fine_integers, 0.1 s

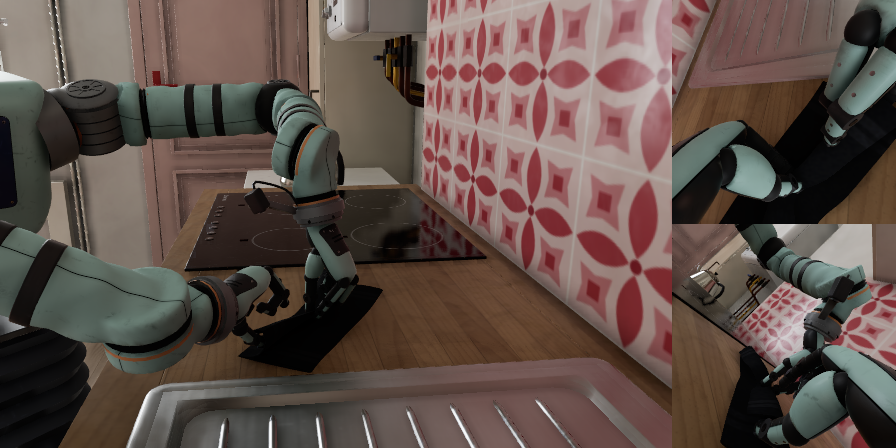R 517 189 39, -10 61 -79, -6 79 61, 26, tips 13 13 105, 13 67 106, 5 37 62. L 516 271 24, -39 -6 -92, -91 -12 40, 0, tips 12 -33 105, 14 -45 106, 5 -38 53. Camera 955 -233 323, -60 75 -27, 78 62 0
51737,18917,3948,1321,-28961,-9874,2609,1279,1293,10477,1311,6661,10560,536,3662,6173,51599,27092,2356,21140,-18465,-3719,0,1244,-3258,10532,1365,-4478,10594,542,-3792,5278

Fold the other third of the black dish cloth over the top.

52372,18904,3641,965,-29024,-9772,2171,1286,1584,10441,1303,6267,10510,536,3610,6224,52065,27297,1853,20572,-17487,-4707,58,1468,-4912,9934,1695,-2808,9925,544,-3794,5290
